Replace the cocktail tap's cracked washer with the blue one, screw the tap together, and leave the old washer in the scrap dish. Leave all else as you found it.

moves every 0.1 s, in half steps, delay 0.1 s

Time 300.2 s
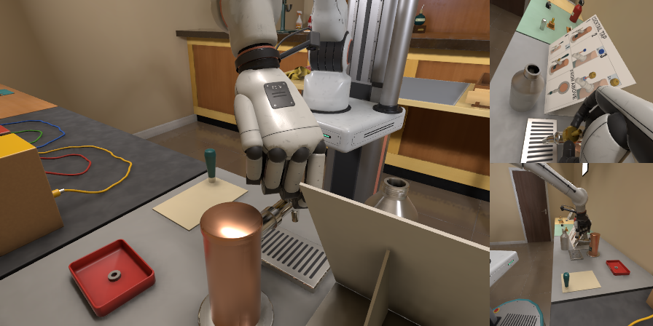C526 R514567354497599514530514406011t525542654i525589655m509561593r486558583l470558575e543456459

R500494502497550504500
R502496502500548502500m500502498r500502499l500501499
R502496502502548502500
R502496502502548502500
R501496504500546502500r499502499
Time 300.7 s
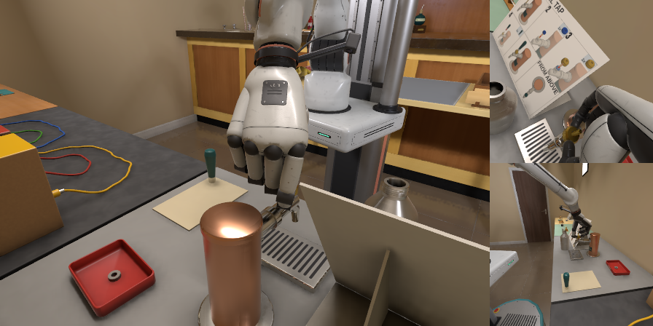C526 R514567354504599514479514403012t525542654i525589655m509564589r486560580l469560573e548452464

R502496502500546502500
R502496502502546502500
R502496502502548502500
R502496502502554502500
R502496502502558502500
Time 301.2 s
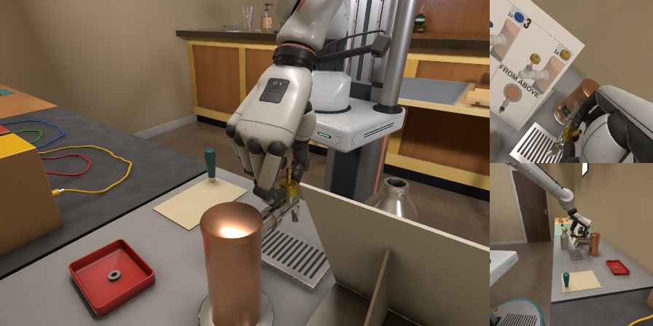C526 R514567355510599510438514423012t524542654i525589655m509564589r485561579l469560572e552451465

R500496502504562503500
R502496502504574503500
R502496502502592502500
R502496502502604500500
R502496502504604501500
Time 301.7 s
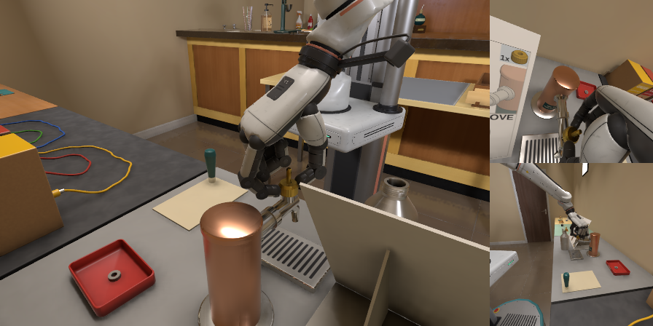C526 R515567355514599502403514479012t524542654i525589656m509564589r485561579l469560572e555454458

R502496502504600501500
R502496502502594498500
R502496500502580498500
R500496500502568498500
R500496500502546498500
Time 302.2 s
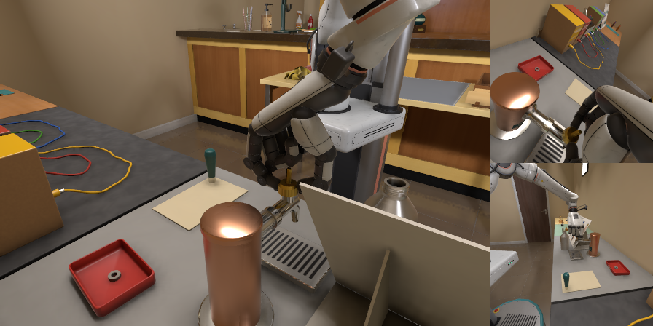C526 R516567355510599490424514563012t518543654i525588656m509564589r485561579l469560572e554467441

R500498500503520496500
R500498502
R499498504500502498500t510520492
hold
Rt510519492i504482491
